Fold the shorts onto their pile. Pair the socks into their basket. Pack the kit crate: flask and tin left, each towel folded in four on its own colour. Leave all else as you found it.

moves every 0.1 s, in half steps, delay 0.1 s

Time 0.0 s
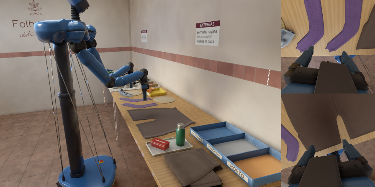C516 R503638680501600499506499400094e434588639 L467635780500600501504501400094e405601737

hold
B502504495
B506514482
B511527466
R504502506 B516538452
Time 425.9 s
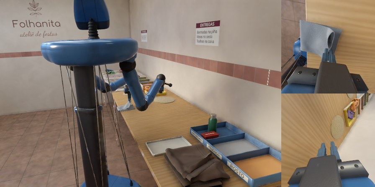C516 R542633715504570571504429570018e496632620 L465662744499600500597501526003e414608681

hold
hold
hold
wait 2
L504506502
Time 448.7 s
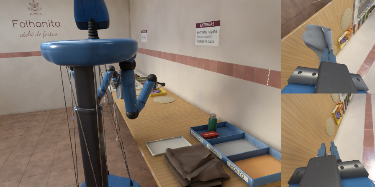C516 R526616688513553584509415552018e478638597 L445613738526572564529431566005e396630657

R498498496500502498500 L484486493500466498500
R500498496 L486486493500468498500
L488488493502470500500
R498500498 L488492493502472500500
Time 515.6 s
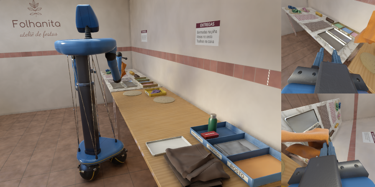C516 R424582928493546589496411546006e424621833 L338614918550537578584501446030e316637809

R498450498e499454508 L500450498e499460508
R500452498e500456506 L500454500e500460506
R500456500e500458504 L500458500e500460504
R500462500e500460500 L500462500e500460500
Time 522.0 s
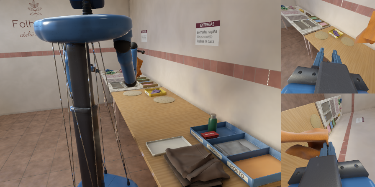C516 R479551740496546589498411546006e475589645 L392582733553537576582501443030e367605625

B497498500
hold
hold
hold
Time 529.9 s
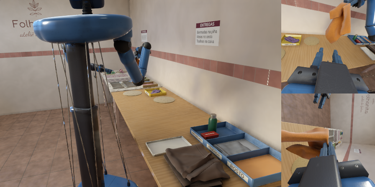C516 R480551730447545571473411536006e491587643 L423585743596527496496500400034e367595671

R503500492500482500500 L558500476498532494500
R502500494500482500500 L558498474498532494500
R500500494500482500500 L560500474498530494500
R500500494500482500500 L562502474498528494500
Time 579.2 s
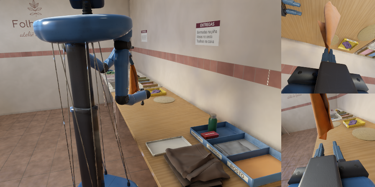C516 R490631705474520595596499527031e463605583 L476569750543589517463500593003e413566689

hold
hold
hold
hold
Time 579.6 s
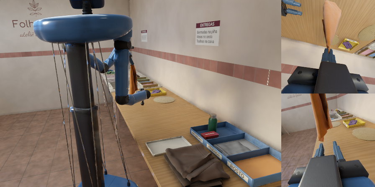C516 R490631705474520595596499527031e463605583 L476569750543589517463501593003e413566689

hold
hold
hold
hold
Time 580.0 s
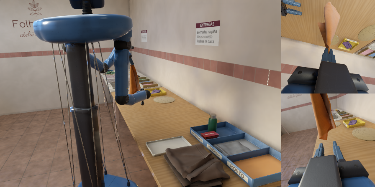C516 R490631705474520595596499527031e463605583 L476569750543589517463501593003e413566689

hold
hold
hold
hold
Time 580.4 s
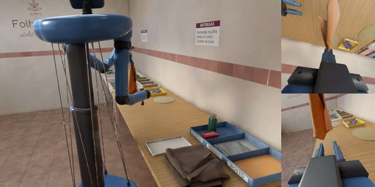C516 R490631705474520595596499527031e463605583 L476569750543589517463500593003e413566689

hold
hold
hold
hold
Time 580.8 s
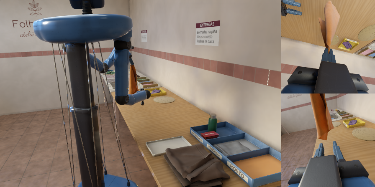C516 R490631705474520595596499527031e463605583 L476569750543589517463500593003e413566689

hold
hold
hold
hold
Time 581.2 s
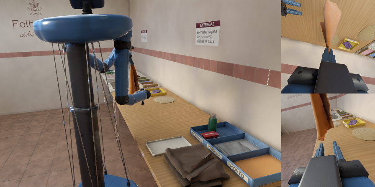C516 R490631705474520595596499527031e463605583 L476569750543589517463500593003e413566689

hold
hold
hold
hold
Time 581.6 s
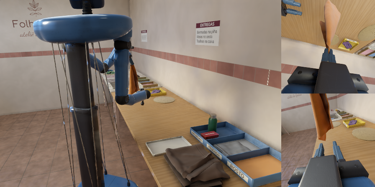C516 R490631705474520595596499527031e463605583 L476569750543589517463500593003e413566689

hold
hold
hold
hold
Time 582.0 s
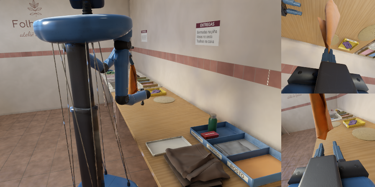C516 R490631705474520595596499527031e463605583 L476569750543589517463500593003e413566689

hold
hold
hold
hold
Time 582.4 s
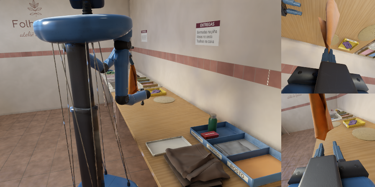C516 R490631705474520595596499527031e463605583 L476569750543589517463500593003e413566689

hold
hold
hold
hold
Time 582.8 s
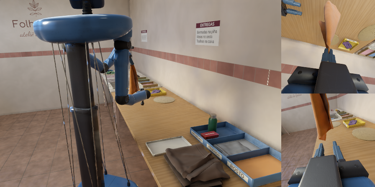C516 R490631705474520595596499527031e463605583 L476569750543589517463500593003e413566689

hold
hold
hold
hold
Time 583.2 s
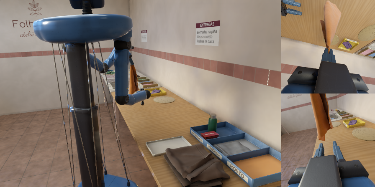C516 R490631705474520595596499527031e463605583 L476569750543589517463500593003e413566689

hold
hold
hold
hold
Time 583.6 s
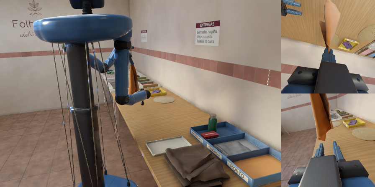C516 R490631705474520595596499527031e463605583 L476569750543589517463500593003e413566689

hold
hold
hold
hold
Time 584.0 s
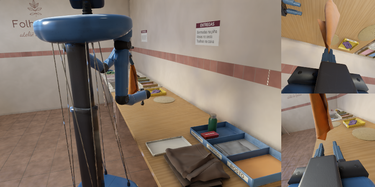C516 R490631705474520595596499527031e463605583 L476569750543589517463500593003e413566689

hold
hold
hold
hold
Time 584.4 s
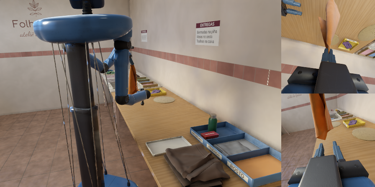C516 R490631705474520595596499527031e463605583 L476569750543589517463500593003e413566689

hold
hold
hold
hold
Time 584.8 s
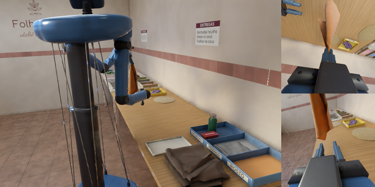C516 R490631705474520595596499527031e463605583 L476569750543589517463500593003e413566689

hold
hold
hold
hold
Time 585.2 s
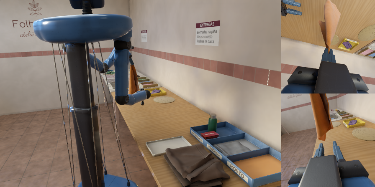C516 R490631705474520595596499527031e463605583 L476569750543589517463500593003e413566689

hold
hold
hold
hold
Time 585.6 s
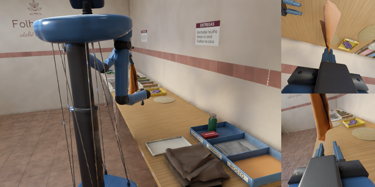C516 R490631705474520595596499527031e463605583 L476569750543589517463500593003e413566689

hold
hold
hold
hold
hold
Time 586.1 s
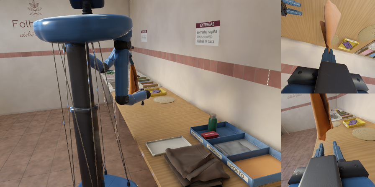C516 R490631705474520595596499527031e463605583 L476569750543589517463500593003e413566689

hold
hold
hold
hold
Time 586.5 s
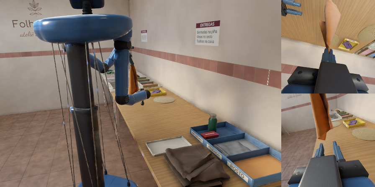C516 R490631705474520595596499527031e463605583 L476569750543589517463500593003e413566689

hold
hold
hold
hold
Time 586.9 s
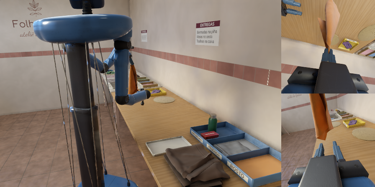C516 R490631705474520595596499527031e463605583 L476569750543589517463500593003e413566689

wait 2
R500498506500502498500
R497496512498502498500
R495494518496502500500
R495494522494504500500
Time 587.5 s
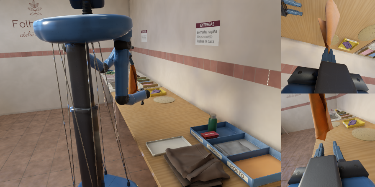C516 R489630707475521595597499526031e463605584 L476569750543589517463500593003e413566689

R494490526494506498500
R494488528494506498500
R494488528492506499500
R494488530492506499500
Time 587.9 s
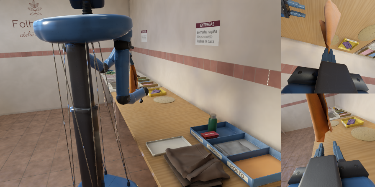C516 R488629712479525595598499522031e465605586 L476569750543589517463500593003e413566689

R494488530494506498500
R494488530494506498503
R494490530492504497500
R494490528492504497500
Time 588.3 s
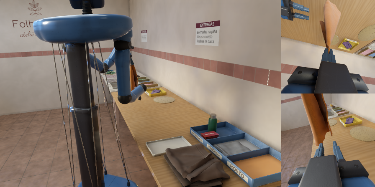C516 R487626718483530594598499518031e467605589 L476569750543589517463500593003e413566689

R492494524494504500500
R494494524496504500495
R497494518496504500500
R497494514496504500500
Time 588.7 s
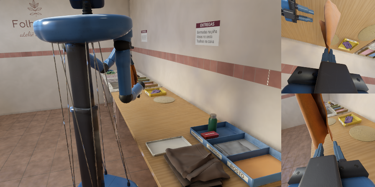C516 R486625725487535593599499515034e469605594 L476569750543589517463500593003e413566689

R497496508498502498505
hold
hold
hold
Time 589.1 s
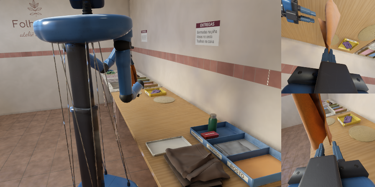C516 R485624727489536592599498513029e469605596 L476569750543589517463500593003e413566689

hold
hold
hold
hold
hold
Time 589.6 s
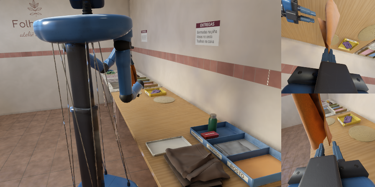C516 R485624726489536592599498513029e469605595 L476569750543589517463500593003e413566689

hold
hold
hold
hold
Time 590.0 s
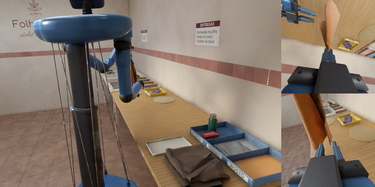C516 R485624726489536592599498513029e469605595 L476569750543589517463500593003e413566689

hold
hold
hold
hold
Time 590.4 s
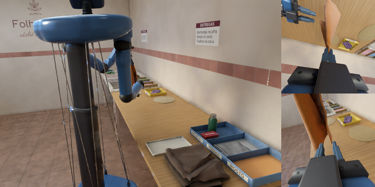C516 R485624726489536592599498513029e469605595 L476569750543589517463500593003e413566689

hold
hold
hold
hold
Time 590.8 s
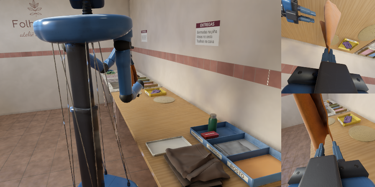C516 R485624726489536592599498513029e469605595 L476569750543589517463500593003e413566689

hold
hold
hold
hold
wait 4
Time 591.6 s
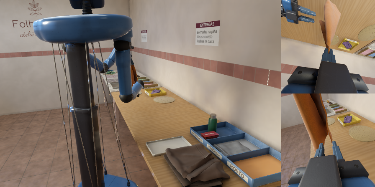C516 R485624726489536592599498513029e469605595 L476569750543589517463500593003e413566689

hold
hold
hold
hold
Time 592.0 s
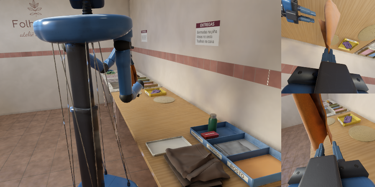C516 R485624726489536592599498513029e469605595 L476569750543589517463500593003e413566689

hold
hold
hold
hold
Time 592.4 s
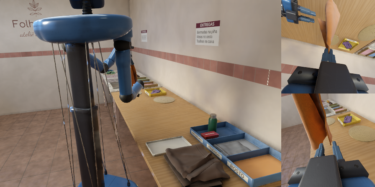C516 R485624726489536592599498513029e469605595 L476569750543589517463500593003e413566689

hold
hold
hold
hold
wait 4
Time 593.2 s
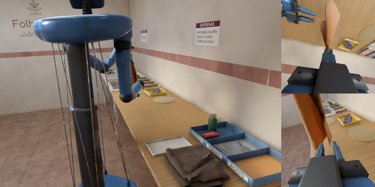C516 R485624726489536592599498513029e469605595 L476569750543589517463500593003e413566689

hold
hold
hold
hold
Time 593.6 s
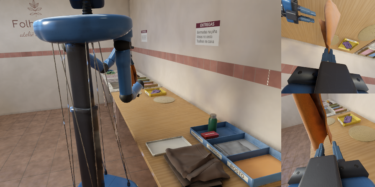C516 R485624726489536592599498513029e469605595 L476569750543589517463500593003e413566689

hold
hold
hold
hold
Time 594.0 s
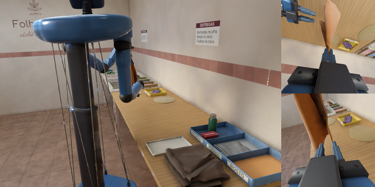C516 R485624726489536592599498513029e469605595 L476569750543589517463500593003e413566689

hold
hold
hold
hold
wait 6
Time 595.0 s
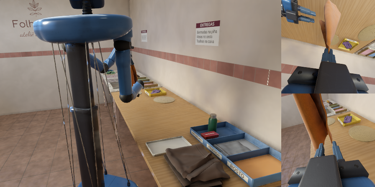C516 R485624726489536592599498513029e469605595 L476569750543589517463500593003e413566689

hold
hold
hold
hold
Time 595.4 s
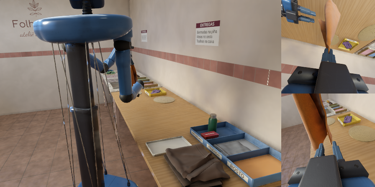C516 R485624726489536592599498513029e469605595 L476569750543589517463500593003e413566689

hold
hold
hold
hold
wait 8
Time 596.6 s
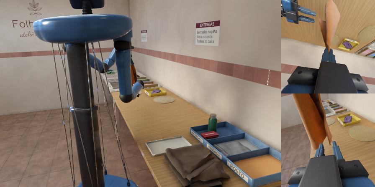C516 R485624726489536592599498513029e469605595 L476569750543589517463500593003e413566689

hold
hold
hold
hold
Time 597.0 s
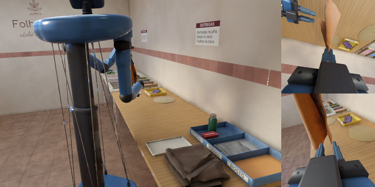C516 R485624726489536592599498513029e469605595 L476569750543589517463500593003e413566689

hold
hold
hold
hold
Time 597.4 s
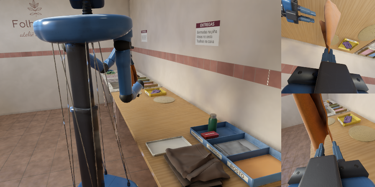C516 R485624726489536592599498513029e469605595 L476569750543589517463500593003e413566689

hold
hold
hold
hold
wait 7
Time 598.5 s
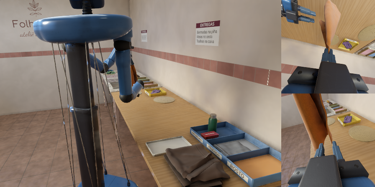C516 R485624726489536592599498513029e469605595 L476569750543589517463500593003e413566689

hold
hold
hold
hold
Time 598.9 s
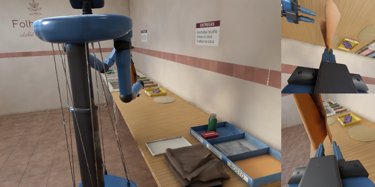C516 R485624726489536592599498513029e469605595 L476569750543589517463500593003e413566689

hold
hold
hold
hold
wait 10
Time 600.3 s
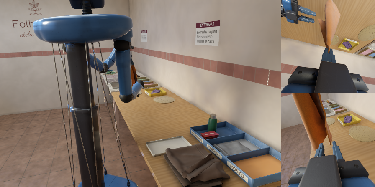C516 R485624726489536592599498513029e469605595 L476569750543589517463500593003e413566689

hold
hold
hold
hold
